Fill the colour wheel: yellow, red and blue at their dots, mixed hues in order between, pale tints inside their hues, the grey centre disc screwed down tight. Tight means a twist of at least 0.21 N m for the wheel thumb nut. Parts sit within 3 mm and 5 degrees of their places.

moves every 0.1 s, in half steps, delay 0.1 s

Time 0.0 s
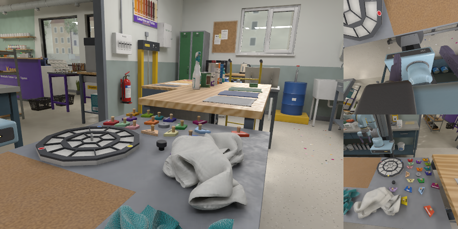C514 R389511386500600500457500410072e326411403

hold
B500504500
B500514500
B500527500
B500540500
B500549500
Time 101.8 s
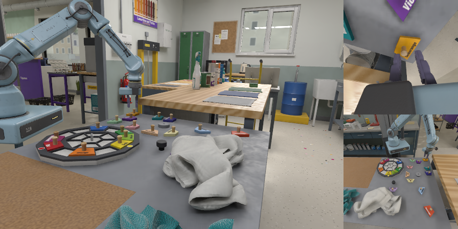C514 R459557523501600499401500483027e399450516

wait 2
R501506502501500502500
R502512507501502502500
R503516505
R501518502
R500518500
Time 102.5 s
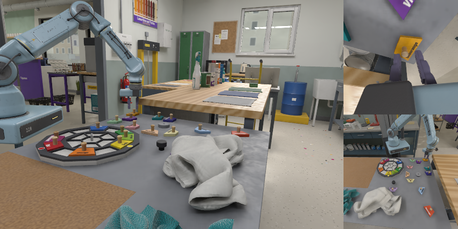C514 R459560524499600500401499484027e401453516

R500518500
R500512500
R502508501
hold
hold
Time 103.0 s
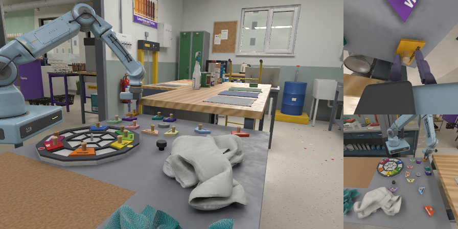C514 R460563524499600500401499484027e402455517

R500500500500500500484
hold
hold
hold
hold
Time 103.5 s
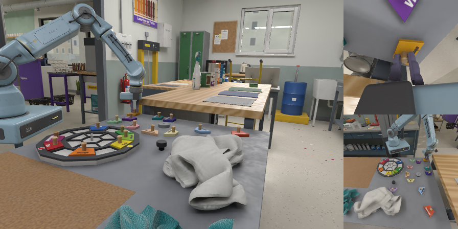C514 R460563524499600500401499484014e402455517

R500500500500500500496
hold
hold
R500484500
R500468500500498500500
R501454498500494500500
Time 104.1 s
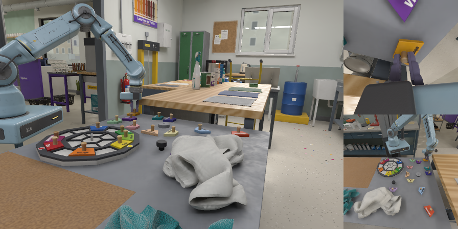C514 R460561524499600500401499484014e401453516

R503448490500490500500
R501450469500480500500
R498462445501470502500
R497476434501464502500
R498484432499464502500
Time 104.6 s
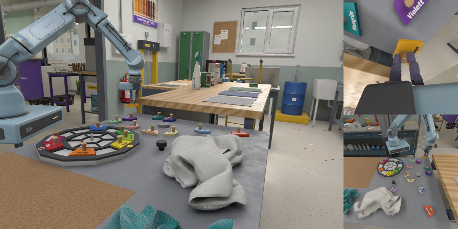C514 R460550518499600500405499469014e399445509

R498490432499464502500
R497494434499464502500
R497492436499464502500
R493490439499464502500
R495492440499464502500
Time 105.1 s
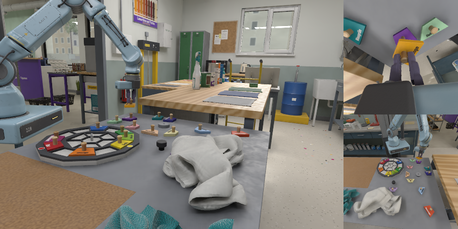C514 R459546498497600500424498435014e402438493

R499496443499464502500
R499500443499464502500
R495502442499464502500
R497502441499464502500
R500500439498466501500
